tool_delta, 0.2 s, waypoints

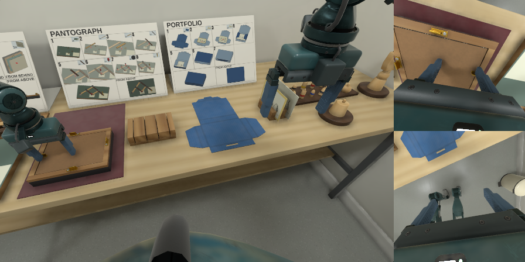R 196 233 303, 0 100 0, 99 0 10, 110. L -420 439 350, -2 100 6, -97 0 -25, 80. Base. Camera 489, 0 70 71, 100 0 0

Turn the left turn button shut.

R500500500 L497499494500500500499 B500500500
